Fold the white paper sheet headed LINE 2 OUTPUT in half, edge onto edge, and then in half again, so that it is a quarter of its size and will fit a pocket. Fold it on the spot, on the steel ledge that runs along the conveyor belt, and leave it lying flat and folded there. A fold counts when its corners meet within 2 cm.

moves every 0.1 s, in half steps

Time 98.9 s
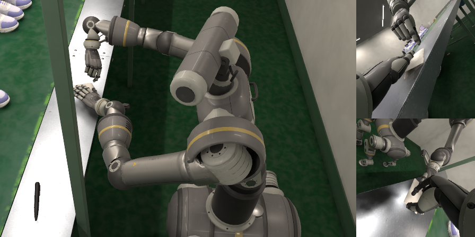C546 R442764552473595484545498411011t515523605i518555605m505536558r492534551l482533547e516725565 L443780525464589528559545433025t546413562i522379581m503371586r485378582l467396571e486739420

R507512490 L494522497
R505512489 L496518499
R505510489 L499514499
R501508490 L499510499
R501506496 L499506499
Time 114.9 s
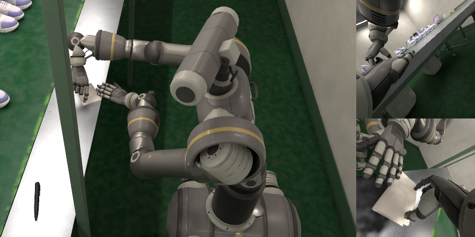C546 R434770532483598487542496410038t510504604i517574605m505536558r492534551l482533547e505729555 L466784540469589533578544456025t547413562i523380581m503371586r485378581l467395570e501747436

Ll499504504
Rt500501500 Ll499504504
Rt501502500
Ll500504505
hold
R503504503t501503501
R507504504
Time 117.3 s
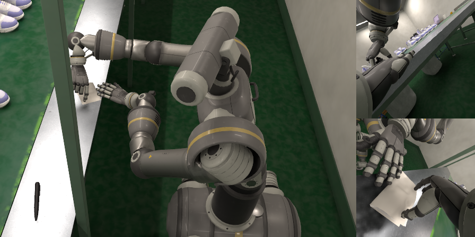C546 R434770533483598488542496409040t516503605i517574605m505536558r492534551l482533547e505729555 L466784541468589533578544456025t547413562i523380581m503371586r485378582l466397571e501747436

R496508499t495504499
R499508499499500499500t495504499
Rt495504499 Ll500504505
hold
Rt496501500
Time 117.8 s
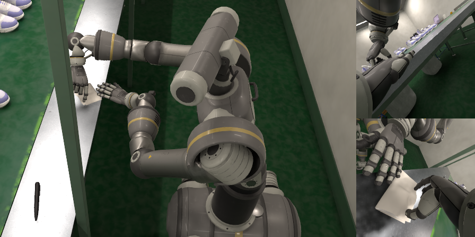C546 R433770533483598488542496409033t510510604i517574605m505536558r492534551l482533547e505729554 L466784541468589533578544456025t547413562i523380581m503371586r485378582l466396571e501747436

Rt497497500 Ll500504504
Rt497493500 Ll500503503
R499502499t498491500
R499496499t499489500 Ll501505504
R500490500t501491500
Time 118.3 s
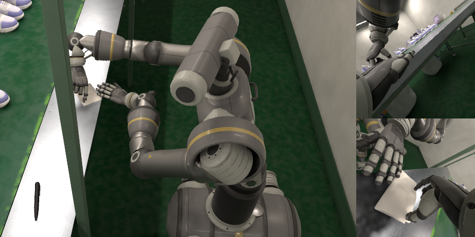C546 R433770532483598488542496409041t506502604i517574605m505536558r492534551l482533547e504729554 L466784541468589532578544456025t547413562i523380581m503371586r485378582l466396571e501747436

R501482501t502499500 L500500500
R503476503t502505500 L501496499
R501470504t502506501e502484513 L504488496499500499500l500504504
R503466506t501505500 L508480489497500500500
R504464507 L514470480493500502500l499500501
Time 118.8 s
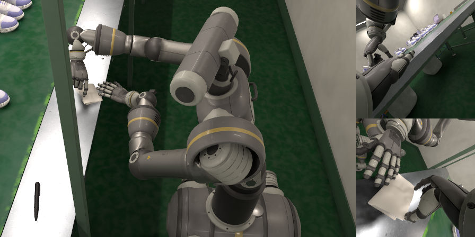C546 R434763533483598488542496409039t509503604i517574605m505536558r492534551l482533547e505726557 L467781539468590531578543455025t547413562i523380581m503371586r485378582l467401575e500747435

R504470507 L515470476492500500500l500497497
R501486504 L510484484l500496497
Ll500497497
R500502500
hold
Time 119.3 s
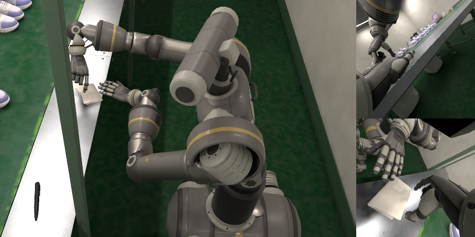C546 R434759534483598487542496409038t509505604i517574605m505536558r492534551l482533547e505725558 L469777536468591528578542454025t547413562i523380581m503371586r485378582l467397572e498747433

Rt502508500i500490500
Rt503518501i501488501
Ri501489500
Ri500489500
hold
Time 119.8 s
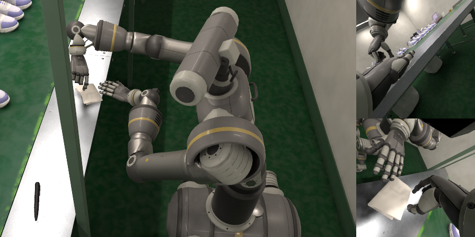C546 R434758534483598487542496409015t512521605i518561606m505536558r492534551l482533547e505725558 L469777536468591528578542454025t547413562i523380581m503371586r485378582l467397571e498747433

hold
hold
hold
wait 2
R497502503500526497500
R496502504498552493500
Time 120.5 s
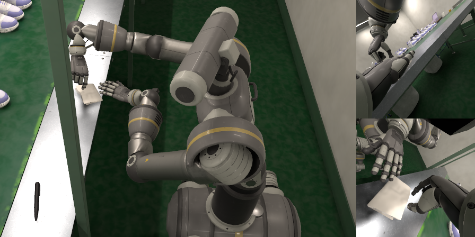C546 R434759534483598489535495406010t512523605i518556606m505536558r492534551l482533547e507725559 L469777536468591528578542454025t547413562i523380581m503371586r485378582l467397571e498747433

R496504507500566492500
R495506511501572490500 L500500500
R495508514501580490500
R495510514500586489500
R495510514497590489500
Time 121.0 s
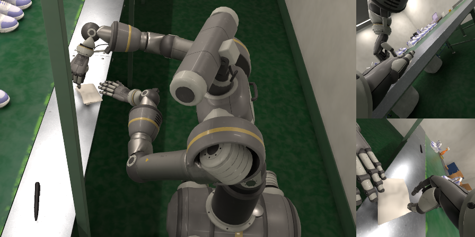C546 R433761538489599500464496407010t512523605i518556606m505536558r492534551l482533547e520728566 L469777536468591528578542454025t547413562i523380581m503371586r485378582l467397571e498747433

R493510513496590490500
R495508514494584492500
R496508513493574493500
R497506509494560494500
R499504507494544497500e511496505
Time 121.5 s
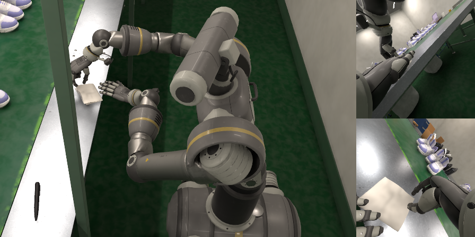C546 R432763541497600500410497456010t512523605i518556606m505536558r492534551l482533547e529728569 L469777536468591528578542454025t547413562i523380581m503371586r485378582l467397571e498747433

R499502504496524499500
R499502501499508499500
hold
R500500500
hold
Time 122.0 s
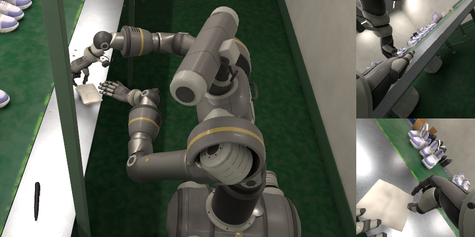C546 R432763542498600498406497466010t512523605i518556606m505536558r492534551l482533547e529727570 L469777536468591528578542454025t547413562i523380581m503371586r485378582l467397571e498747433

hold
R501500499
hold
hold
hold
R501510501
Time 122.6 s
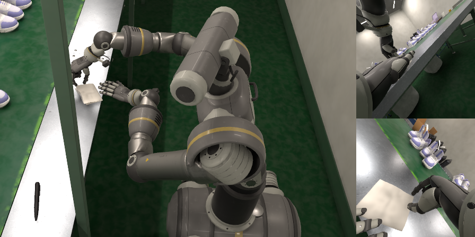C546 R432763542498600498406497466010t512523605i518556606m505536558r492534551l482533547e529727570 L469777536468591528578542454025t547413562i523380581m503371586r485378582l467397571e498747433

R504518501
R503520500
R500518500
R500516500
R500516500
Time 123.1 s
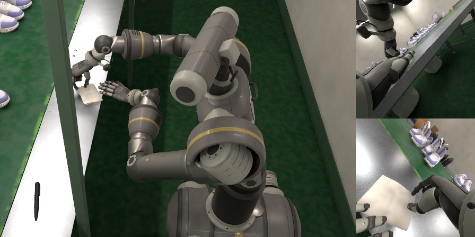C546 R432768542498600498406497466010t512523605i518556606m505536558r492534551l482533547e530729569 L469777536468591528578542454025t547413562i523380581m503371586r485378582l467397571e498747433

R500514500
R501512501
R501508501
R500504500
hold
hold
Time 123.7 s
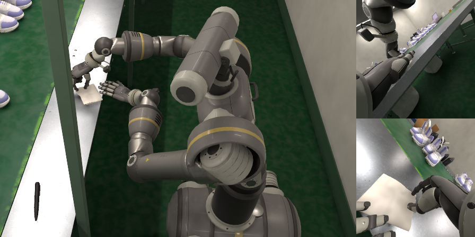C546 R432770542498600498406497466010t512523605i518556606m505536558r492534551l482533547e530730569 L469777536468591528578542454025t547413562i523380581m503371586r485378582l467397571e498747433

Rt500505500i500495500
hold
hold
hold
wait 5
Rt500495500i500506500
